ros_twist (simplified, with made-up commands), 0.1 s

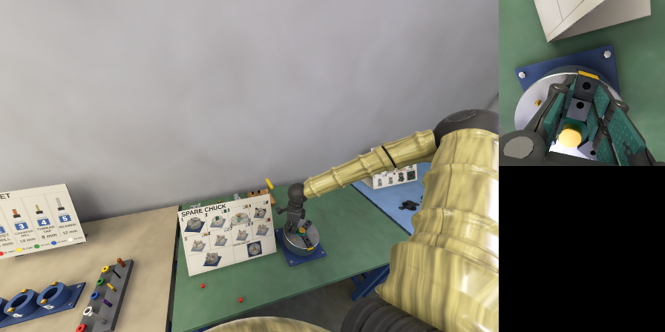R 520 -428 112, 0 0 -100, 78 -63 0, 26. Base. Camera 132 -36 834, 76 -33 -57, -40 -92 0

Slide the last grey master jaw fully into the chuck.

twist: {linear: {x: -0.006, y: 0.000, z: 0.000}, angular: {x: 0.00, y: 0.00, z: 0.00}}
gripper: {position: 0.038}
cmd_vel: {linear: {x: 0.000, y: 0.000}, angular: {z: 0.00}}
